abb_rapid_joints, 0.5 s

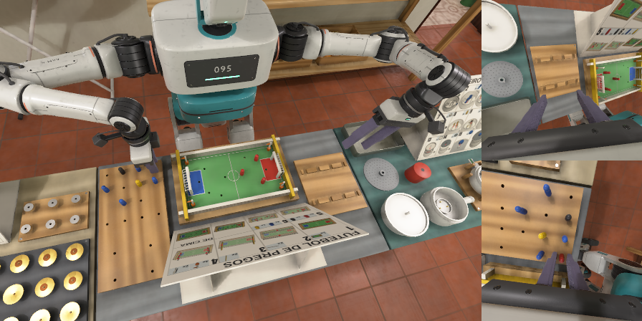R joints 118 69 -109 142 -79 86 -19, 282 -247 18, 0 0 -100, -100 0 0, 25. L joints 99 78 -74 100 115 -105 30, 390 363 139, 0 -34 -94, 0 -94 34, 76. Torso joints 253. Base. Camera 672 -116 747, -43 18 -89, 23 97 8
T_ROB_R: MoveAbsJ [117.6,69.4,-109.5,142.2,-79.0,86.4,-19.4], vmax, fine, tool0;
T_ROB_R: g_MoveTo 25.2;
T_ROB_L: MoveAbsJ [99.1,78.0,-73.8,99.7,115.2,-105.2,29.9], vmax, fine, tool0;
T_ROB_L: g_MoveTo 76.4;
Set_torso [253.4];
Set_base [0.0,0.0,0.0];

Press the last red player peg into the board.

T_ROB_R: g_MoveTo 0.2;
